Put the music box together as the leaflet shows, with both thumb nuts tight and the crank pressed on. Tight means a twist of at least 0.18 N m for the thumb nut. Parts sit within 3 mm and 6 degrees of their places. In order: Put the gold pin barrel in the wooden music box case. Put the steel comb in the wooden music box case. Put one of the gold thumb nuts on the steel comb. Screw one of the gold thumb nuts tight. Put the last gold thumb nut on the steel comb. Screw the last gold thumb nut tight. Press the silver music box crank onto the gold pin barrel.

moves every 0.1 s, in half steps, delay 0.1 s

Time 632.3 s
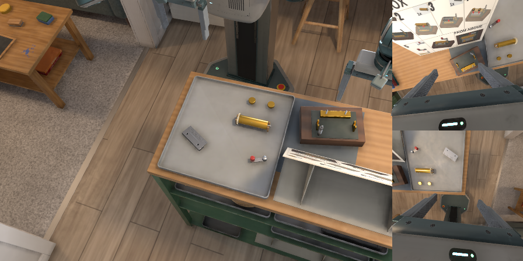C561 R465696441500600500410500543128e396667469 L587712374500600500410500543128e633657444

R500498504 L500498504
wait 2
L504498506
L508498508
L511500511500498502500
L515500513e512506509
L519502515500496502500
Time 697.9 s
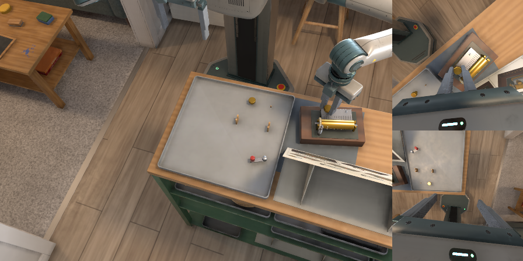C561 R465696441500600500410500543128e395665468 L574757398500600500565501424024e647707439

L500498502500498500510
hold
hold
L498498502500488500500
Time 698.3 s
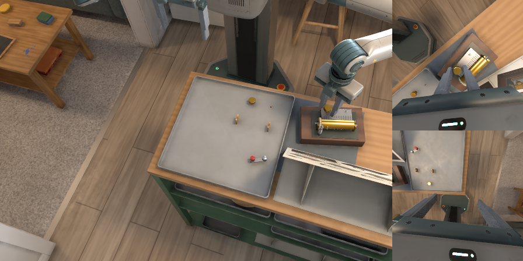C561 R466696441500600500410500543128e395665468 L574757398500600501565501424034e647707439

L498498502500468500500
L500498502500438500500
L500498502500408500500
L500496504500384500500
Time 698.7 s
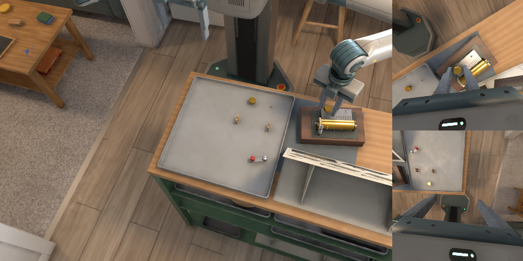C561 R465696441500600500410500543128e394665468 L574757398499600501579501439034e646707439

L498496504500370498500
L498496504500366498500
L498498502500364498500
L500498502498364500500
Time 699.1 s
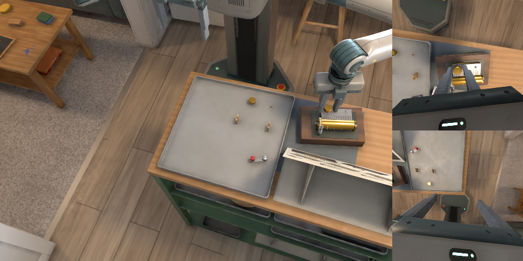C561 R465696441500600500410500543128e394665468 L574757398500600501600500504034e646707439

L500498502498362500500
L500496502498362500500
L500496504500362500500
L498498502500362500500
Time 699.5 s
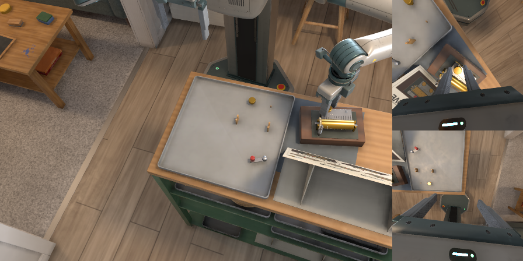C561 R465696441500600500410500543128e394665468 L575757398500600500576500565034e647707439

L498498504500364500500
L498498502500364500500
L500498504500364500500
L500498504500362500500
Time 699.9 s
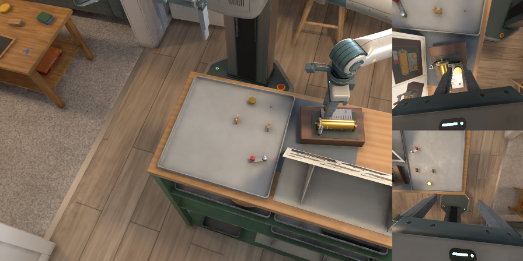C561 R465696441500600500410500543128e394665468 L574757398500600499502501600034e646707439

L500498504500362500500
L500498502500362500500
L500498502500362500500
L500498502500362500500
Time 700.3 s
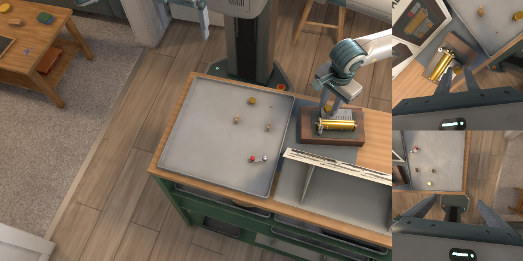C561 R465696441500600500410500543128e394665468 L575757398500600499433501574034e647707439

L498498502500364500500
L498496502500364500500
L498496502500364500500
L500496504500362500500
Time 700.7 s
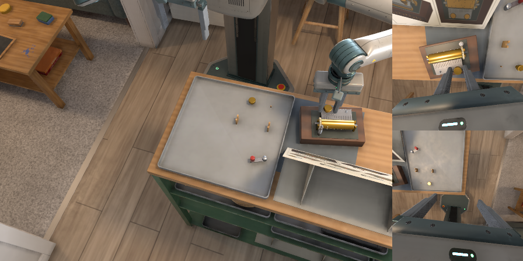C561 R465696441500600500410500543128e394665468 L574757398501600500400501508034e646707439

L500498504500362500500
L500498504500362500500
L498498502500364500500
L498498502500364500500
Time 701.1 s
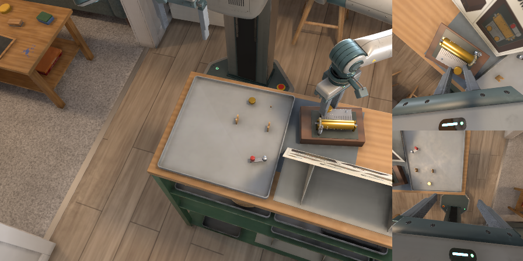C561 R465696441500600500410500543128e394665468 L575757398501600500417501445034e646708439

L498498502500364500500
L500498502498374500500
L500498504498394500500
L500498504498424500500
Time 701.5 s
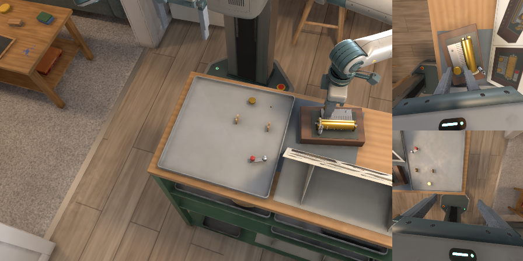C561 R465696441500600500410500543128e394665468 L574757398500600501484501401034e646708439

L500498504500456500500
hold
hold
hold
